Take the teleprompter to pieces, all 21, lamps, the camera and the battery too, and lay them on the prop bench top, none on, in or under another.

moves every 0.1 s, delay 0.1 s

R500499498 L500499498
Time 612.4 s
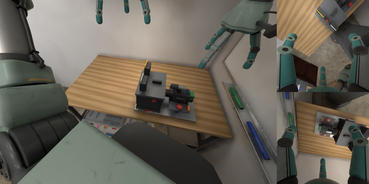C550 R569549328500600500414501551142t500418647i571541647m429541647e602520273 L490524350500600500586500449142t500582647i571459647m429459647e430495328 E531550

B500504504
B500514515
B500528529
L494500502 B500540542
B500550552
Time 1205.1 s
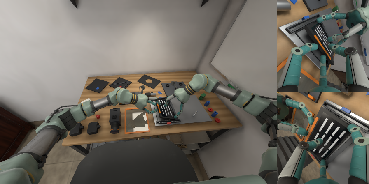C546 R546632347439579494578561508099t500492646i572537646m428543643e622578293 L527631345586551508550414504035t500526647i522488647m478489646e417600304 E494546

Li500499500m496502501
Lm496501501
Li499501500
L504500498500499499500m496500501
R500504498 L503500498500499497500m496500502
L503500498500499495500m496499502
R499505498 L503500498501500493500
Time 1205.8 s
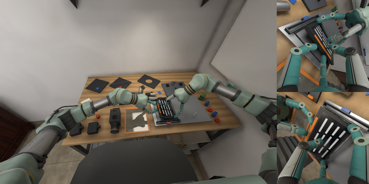C546 R546632347439579494578561508099t500492646i572536647m428543643e622578292 L527631345586550508549413504035t500526647i523486647m478489646e417601303 E494546

R498506498 L503500498501500492500m496499502
R497507497 L503500498501500491500
R496507497 L503501498501500491500i500502500m495498503
R495507496 L503501498501500492500
R493507496 L503502499501500492500m495497503
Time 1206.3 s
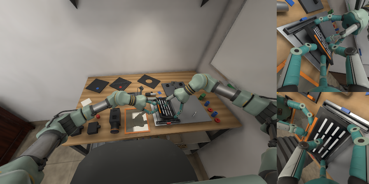C546 R546633348439579495579561508099t500492646i571536647m427543643e621578293 L527630345591541508541409504035t500526647i523486647m478489646e416606300 E494546

R493507497 L503501499501500492500
R492507497 L503501499501500492500i500503500
R492507497 L504500498501499494500i500503499m495496502
R491508496 L504500498
R490508496 Li500504499
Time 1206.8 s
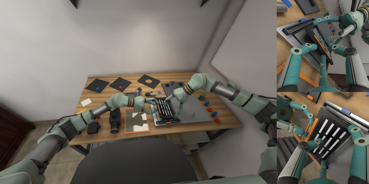C546 R545632348440580495580560508101t500492646i571539646m426545642e621578294 L526631345594532509532405503035t500526647i522486647m478489646e417611296 E494546

R490508496 Lm494496503
Lm494495503
hold
Li500505500
L505499499500500499500i500500501
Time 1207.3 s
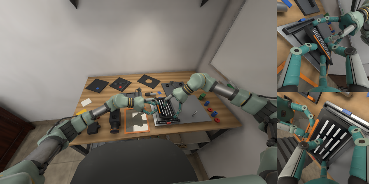C546 R544630347441580495580559508103t500492646i570541646m426548641e621576293 L526629344594531509531405503036t500526647i523488646m478485646e417609294 E494546

Li500498501
Lm494501503
Li500498500
R493508496499500506500 Li500498500m494502503
R493507496499500507500 Li500499500m493503502
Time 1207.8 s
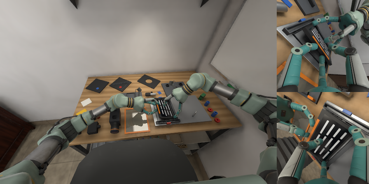C546 R544630347441581495580559508103t500492646i570541646m426548641e621576293 L526629344595531509531405503036t500526647i522488647m478484647e417609294 E494546

R493507496499500509500
R493507496499500509500 Lm493503502
R493507496499500510500 L505499498
R493507495498500510500
R493506495498500510500 L504499498500500499500m494502502
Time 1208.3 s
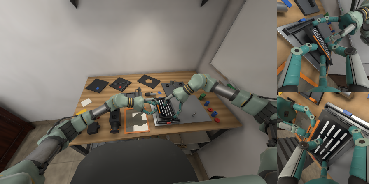C546 R544632348437578495577563507104t500492646i570542646m425549640e621579294 L526631346595531509531405503036t500526647i522487647m477486647e416611296 E494546

R492506495499500510500
R491506495499500510500
R490506495499500510500 L504498497
R490507495499500510500
R490507494499500511500 L504499497i501499500m494502502
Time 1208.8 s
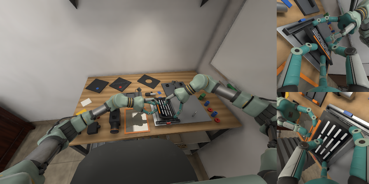C546 R544631348432573494573568507104t500492646i570543646m425550640e621580292 L526631345595531509531405503036t500526647i522487647m477487647e416611295 E494546

R490507494499500511500
R489507494499500511500 L504500498
hold
hold
hold
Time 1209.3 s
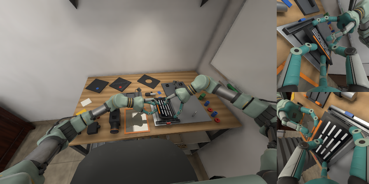C546 R544631348427568493568573507105t500492646i570543646m425551640e621581291 L525631345595531509531405503036t500526647i522487646m477487647e416611295 E494546

Rm504495503
hold
Li501501501
hold
L504499498m495501502
R488508494 L503498498
R487508493 L502498498m496500501
R486508493
R486508493 L501498498
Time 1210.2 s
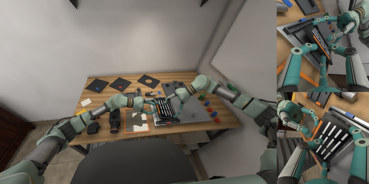C546 R544630348427568493567574507105t500492646i570543646m425552639e621582291 L525631345595531509531405503036t500526647i522487647m476487647e415611295 E494546

R485508493 Lm497500501
Li502501500
R486508494 L502498498
Lm498501501
hold
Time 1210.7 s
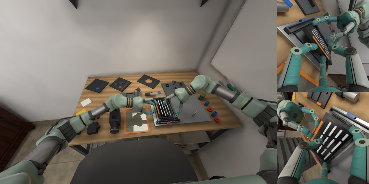C546 R543630348427568492567573507106t500492646i570544646m425553638e620582292 L524631345595531509531405503037t500526647i523487646m476486647e415611295 E494546

Lm499502501
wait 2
R488508494 L502499498
R486508493 L501498498i500500501
R485508494 L499498499i500499501m499502501
R485508494 L499498499
R484508494 L499498499
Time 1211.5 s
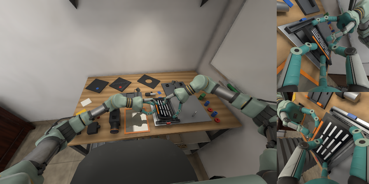C546 R542630348427568492567574507106t500492646i570544645m424553638e620582292 L524631345595531509531405503037t500526647i523487647m477486647e414611295 E494546

R484508493 L499497498
R484508493 L499498498m499502500
R484508494 L499499497i500501500
R483508494 L499499497m500502500
R483508493 L499499497
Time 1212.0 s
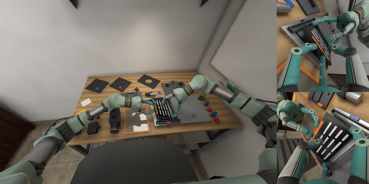C546 R540630348427568493567574507106t500492646i570543645m424553638e620582292 L522631345595531509531405503037t500526647i523486647m477487647e413611294 E494546

R483507493 L499499497
R484507493 L499500498i499501500m499502501
R484508493 L499500498
R484508493 L499499498
hold
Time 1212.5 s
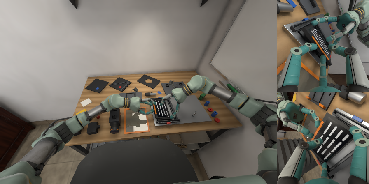C546 R538630348427568493567574507107t500492646i571544645m424553638e619583293 L520631345595531509531405503036t500526647i523487647m477487646e411611293 E494546

hold
hold
Li499501499
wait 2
R490508494 L504500499500500501500i501500500m499501501
R492508494 L504502499500499503500
R493508495 L504503498500499505500
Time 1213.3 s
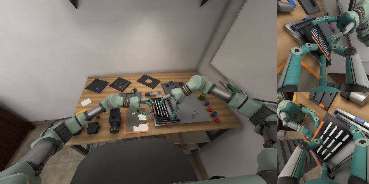C546 R537630347427568492567574507107t500492646i571543645m423553638e619583293 L519631345595531508531405503035t500526647i522488646m478487646e411611293 E494546

R494508495 L504505498499499507500
R495507495 L504505498499500508500i500499501m498501502
R496507495 L503505498499500508500
L504505499499500508500m497501502
R496506495 L504505498500499508500
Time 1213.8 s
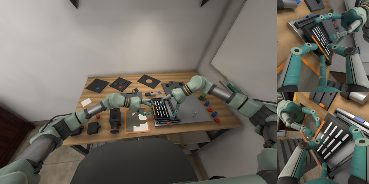C546 R538631347426567492567574507106t500492646i571541646m423551638e619583293 L519633344591540508540408504035t500526647i522487647m479486646e411607296 E494546

L504504498500499507500
L504503498500499507500m496504501
L504503498499500506500
R495505496i497500501 L504504498499500506500m495505501
L503504498499500506500m495505501
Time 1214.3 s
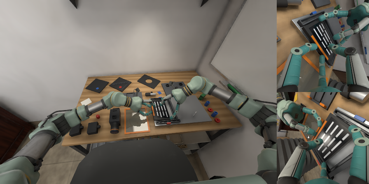C546 R538631347425566491566575507106t500492646i572539646m422550639e619584292 L519635344586550508549413504036t500526647i522487647m479486646e411603299 E494546

L503505499499500505500m494504502
L503504499500500504500
L503503498500500503500
L504503498500499503500m493499503
Lm493497503
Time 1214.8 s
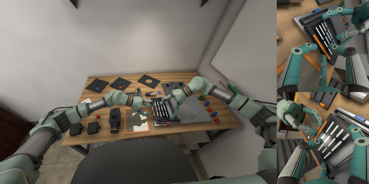C546 R538631347425566492565575507106t500492646i572539646m422550639e619584292 L519637345583555507555417505034t500526647i522487647m479491646e412600302 E494546

L504502498
L504502498500500500500m493496503
Lm493496503
hold
hold
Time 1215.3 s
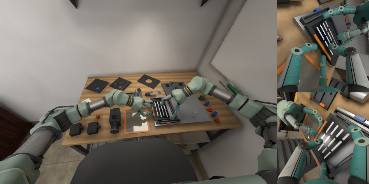C546 R538631347425566492565575507106t500492646i572539646m422549639e619584292 L519637345582557508557418505036t500526647i522487647m477488647e412600302 E494546

hold
R497503497 L500499499m499500500
R498503498 L497498499m500501500
R499502497 L496498499m501502500
R501502497 L495498499i500501499m501502499
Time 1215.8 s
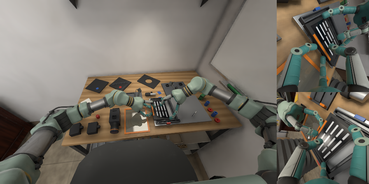C546 R538631347425565492565576507105t500492646i572539646m422548639e619584292 L520638344582557507557418505039t500526647i523486647m474485648e412600302 E494546

R501501497 L494498498m502502499
R501501498 L492499498m503501499
R501500498 L489499497
L488499497
hold
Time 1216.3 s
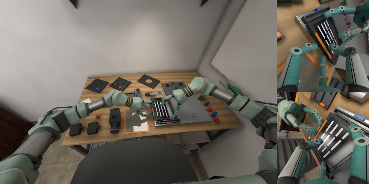C546 R539631346424565492564576507104t500492646i572538646m423547640e620584291 L517638344582557508557418505036t500526647i522487646m476487647e410600301 E494546

R500500498m505499502
Rm505498502
Rm505497503
hold
hold
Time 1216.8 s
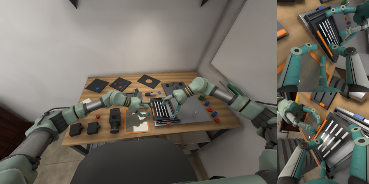C546 R539631346424564492564577507104t500492646i573538646m424546641e620584291 L515638344582557508557418505036t500526647i522487646m477487647e409600300 E494546

R498497498i496501501m503498502 L495495499
R499494499i499500500m501500500 L490490498500500501500
R499490499500501499500t500499500i501500500m499501499 L482481497500500503500
R499485499501501498500t500497500i502501500m498501498 L474473496500500504500
R499483499501501495500t500492500i504503498m494503496 L464466493499500507500
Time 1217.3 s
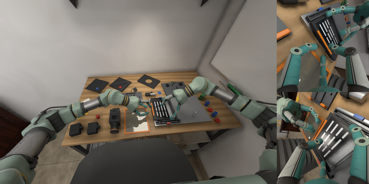C546 R539630346424564492564576506105t500491646i573539646m423546641e620583290 L512635343581558508558419505036t500526647i522487646m477487647e406598300 E494546

R499482498501500493500t500476500i509507493m484508491 L456463490499500509500
R499484499501500490500t500462500i515511487m484508490 L451462489498500512500
R499486499502500487500t500453500i519513485 L449463488498500513500
R499489499502500485500t500452500m495502496 L447463485498500515500
R498492499502500483500t500460495 L446463483498500516500
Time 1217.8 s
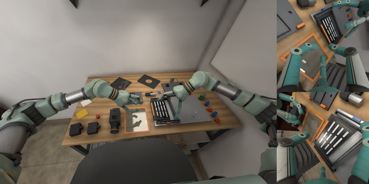C546 R539624346432573494573568507142t500443648i592552632m406554630e621579292 L495621340572569507568427507036t500526647i522487646m477487647e394584300 E494546

R498493499502500482500i502502498m499501499 L445463481498500517500
R498494499502500482500t500488494 L444464482498501518500
R498495499502500482500t500495497 L444465482498501517500
R498496499502500482500 L443467482498501517500
R498497499502500482500t500499500 L443470480498500516500
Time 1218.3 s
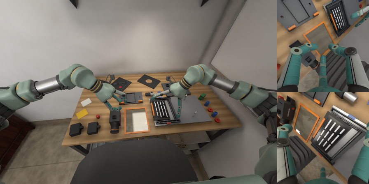C546 R540623346451587495586550508142t500410641i596555629m405555629e618573298 L473608334555583506583444508036t500526647i522487646m477487647e382566296 E494546

R497498498502500482500 L442472479498500516500
R498499498502500482500i498499501 L442475477498500515500
R497499498502500482500i496498503 L442479476498500514500
R498500499502500483500i494497504 L442481476498500514500
R498501499502500484500i494497504 L443483476498500513500
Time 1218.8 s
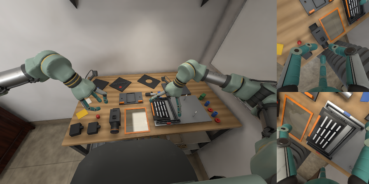C546 R540623346473596498596528509142t500409641i593554631m405555629e613567305 L450599326538593504592462509036t500526647i522487646m477487647e372552286 E494546

R499501499502500486500i494496504 L447484479498500513500
R499501499501500488500i494496505 L454486481499500511500
R500501499501500491500i494496505 L466489486499500509500
R500500499501500494500i494496505 L477492490499500506500
Ri494497504m502498502 L487495494
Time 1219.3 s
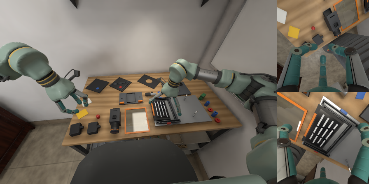C546 R540624346489599499599511510142t500409641i584548638m405555629e607563311 L431594320524597503597476509036t500526647i522487646m477487647e364545274 E494546

Ri496498503m504497503
Rm506496504
Rm507496504
Rm506497504
Rm505497504
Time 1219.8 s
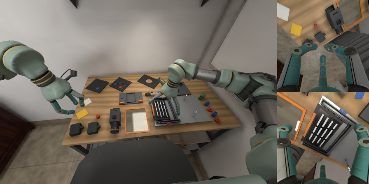C546 R540624346491600500599509510142t500409641i579546641m413550634e606563312 L429593319522598502597478510036t500526647i522487646m477487647e363544272 E494546

Rm506497505
Rm506497505
R501499499m505497504 L502499499
R502500499
hold
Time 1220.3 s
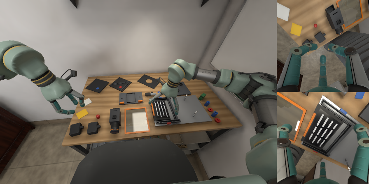C546 R540624346491600500599509510142t500409641i579546641m420546640e606563312 L429593319521598502597478510036t500526647i522487646m477487647e363544272 E494546

hold
L501498499
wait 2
Ri491495505m510494505
hold
Rm509495504
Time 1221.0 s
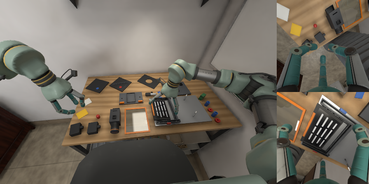C546 R540624346491600500599509510142t500409641i575543644m426543644e606563312 L429593319521598502597478510036t500526647i522487646m477487647e364544272 E494546

Ri496498501m506497502
Rm504498501
Ri498499500m504498501
Ri497498501
Ri497498501m503498500
Ri497498500
hold
Ri498499500
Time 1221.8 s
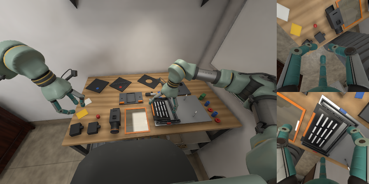C546 R540624346491600500599509510142t500409641i565537646m437536647e606563312 L429593319521598502597478510036t500526647i522487646m477487647e364544272 E494546

Ri498499500
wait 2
R500500499
R501502500500501499500
R502508500500501498500
R503513500500502497500
R504518500500502497500
R504520501500502497500
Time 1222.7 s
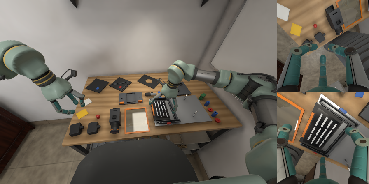C546 R541626347493600500599507509142t500409641i563536646m437536647e606564312 L429593319522598502597478510036t500526647i522487646m477487647e364544272 E494546

R504521500500502497500
R503519500
R502516499
R502512498
R501508498
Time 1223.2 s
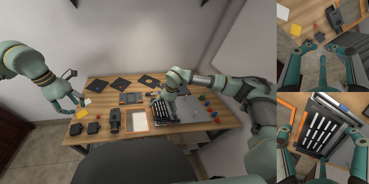C546 R542634347496600499600504506142t500409641i563536646m437536647e604567312 L429593319522598502597478510036t500526647i522487646m477487647e364544272 E494546

R501505498
hold
hold
hold
hold
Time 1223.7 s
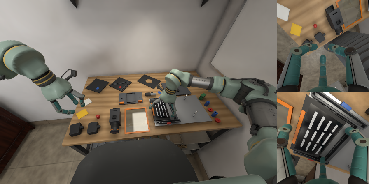C546 R542637347496600500600504506142t500409641i563536646m437536647e604569312 L429593319522598502597478510036t500526647i522487646m477487647e364544272 E494546

R500499499
hold
R500500500
hold
R500500500
R500501499
R500502499
R500502499
R500502499
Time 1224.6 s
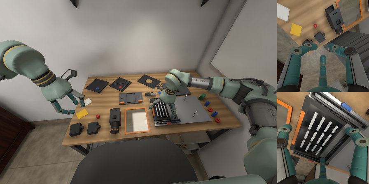C546 R542637347496600500600504506142t500409641i563536646m437536647e604569312 L429593319522598502597478510036t500526647i522487646m477487647e364544272 E494546

R500502499
R500502499
R500502499
hold
R501502499
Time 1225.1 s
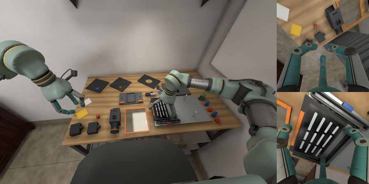C546 R542639347496600500600504506142t500409641i563536646m437536647e604570312 L429593319522598502597478510036t500526647i522487646m477487647e364544272 E494546

R501502499
R500503499
R500502499
R500502499
R500502499
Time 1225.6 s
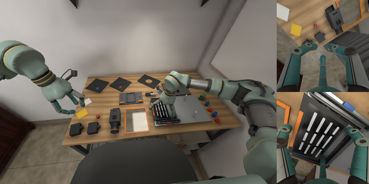C546 R542640347496600500600504506142t500409641i563536646m437536647e604571312 L429593319521598502597478510036t500526647i522487646m477487647e364544272 E494546

R500502499
R500499499
Ri500499501
hold
Ri500498501
R501499499
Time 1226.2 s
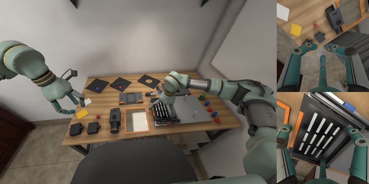C546 R542640347496600500600504506142t500409641i563537647m437536646e604571312 L429593319522598502597478510036t500526647i522487646m477487647e364544273 E494546

Ri500497500
Rt500507503i498499499m503498500
R500499499500500500500t500523505i491495499m511494500
Ri490495500m511494500
Rt500508503i493497501m505497501
Rt500507504i493493502m507493502
Rt500514505i485488503m514487503
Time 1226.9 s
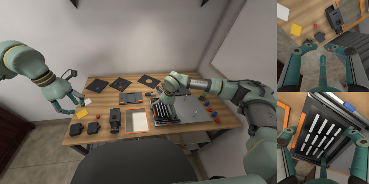C546 R542640347497600500600503506129t500420645i559536646m442536646e604571312 L429593319522598502597478510036t500526647i522487646m477487647e364544272 E494546

Rt500520505i480484502m521484502
R500499499i483485501m518485501
Rm515485500
R501500499i488486500m513485500
Ri489485500m512484500
R500500499
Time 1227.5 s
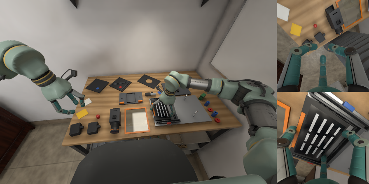C546 R542640347496600500600504506121t500419646i552534647m448534647e604571312 L429593319522598502597478510036t500526647i522487646m477487647e364544273 E494546

Ri490484500m511484500
hold
Rm510483500
hold
R499500498i491484500m509483500
hold
Ri492484500m508483500
hold
Ri493484500m507483500
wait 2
R500499499i494484500m506483500
R500497499
R500495499
R500491499
R500485499501500498500
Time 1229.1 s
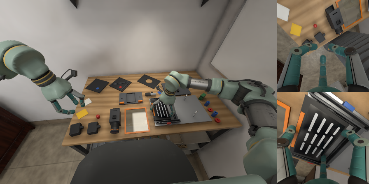C546 R542640347496600500600504506122t500417645i553532647m448532648e604570312 L429593319521598502597478510036t500526647i522487646m477487647e363544272 E494546

R500479499501500497500
R500475499501500495500
R500473499500500495500
R500475500500500495500
R500480500
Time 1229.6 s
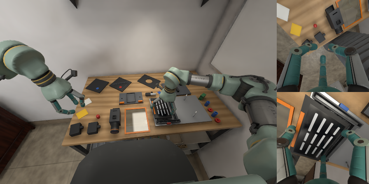C546 R542633347501600501600499506122t500417645i553532647m448532648e603566314 L429593319521598502597478510036t500526647i522487646m477487647e363544272 E494546

R499487499
hold
hold
hold
hold
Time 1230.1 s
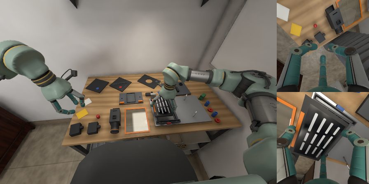C546 R542628347504600500600496506122t500417645i553532647m448532648e602562315 L429593319521598502597478510036t500526647i522487646m477487647e364544272 E494546

B500504500
B500514500
B500529500
B500543500
B500553501
B500558501
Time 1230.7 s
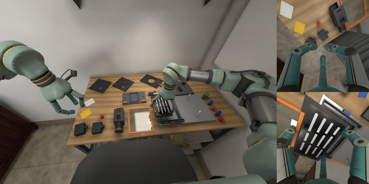C546 R537628346503600500600497507122t500417645i553532647m448532648e596562315 L425592317521598502597479510036t500526647i522487646m477487647e358544270 E494546

B500557500
B500550500
B500539500
B500524500
hold
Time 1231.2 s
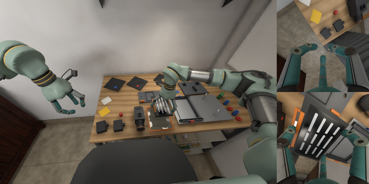C546 R543628346504600500600496506122t500417645i553532647m448532648e604563314 L430594318522598502597478510036t500526647i522487646m477487647e366544272 E494546

hold
hold
hold
hold
hold
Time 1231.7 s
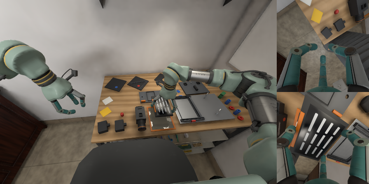C546 R544629346503600500600497506122t500417645i553532647m448532648e603563314 L431593318521598502597479509036t500526647i522487646m477487647e365544272 E494546

hold
hold
hold
R500498500500502500500
R496497501500504500500
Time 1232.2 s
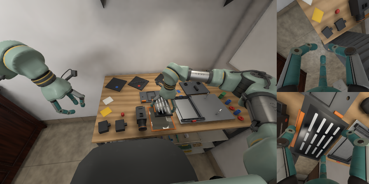C546 R542629351504600500600496507122t500417645i553532647m448532648e602563320 L429594322522598502597478510036t500526647i522487646m477487647e364545275 E494546

R491495504500508500500
R486494506500513500500
R481492509500517500500
R477491511500521500500
R475491513500523500500
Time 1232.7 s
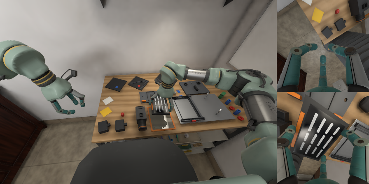C546 R538628353504600500600496495122t500417645i553532647m448532648e598563322 L429594322521598502597478510036t500526647i522487646m477487647e364545275 E494546

R474491514500524500500
R474491515500524500500
R474490515501524500500
R474490514501524500500
R473490513501524500500
